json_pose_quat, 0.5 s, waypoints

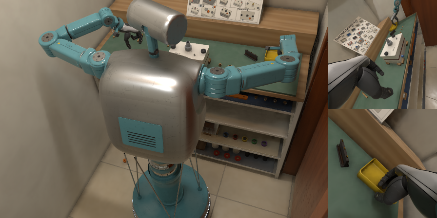R 639 -467 842, 0 0 -100, 100 -4 0, 20, tips 15 30 124, 21 64 125, 4 66 125. L 420 260 1003, -1 0 -100, -76 65 0, 28, tips 16 -17 125, 15 -76 126, 6 -43 74. Base. Camera -765 -413 1984, 60 29 -74, 32 -94 -10
{"right": {"position": [0.639, -0.467, 0.842], "rotation": [0.001, 0.721, 0.693, 0.000], "gripper": 0.020, "thumb": [0.015, 0.030, 0.124], "index": [0.021, 0.064, 0.125], "middle": [0.004, 0.066, 0.125]}, "left": {"position": [0.420, 0.260, 1.003], "rotation": [0.003, 0.420, -0.908, -0.001], "gripper": 0.028, "thumb": [0.016, -0.017, 0.125], "index": [0.015, -0.076, 0.126], "middle": [0.006, -0.043, 0.074]}, "base": [0.000, 0.000, 0.000]}

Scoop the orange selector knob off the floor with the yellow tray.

{"right": {"position": [0.639, -0.466, 0.831], "gripper": 0.024, "thumb": [0.015, 0.027, 0.125], "index": [0.021, 0.066, 0.126], "middle": [0.004, 0.066, 0.126]}, "left": {"thumb": [0.015, -0.016, 0.125], "middle": [0.006, -0.044, 0.074]}}
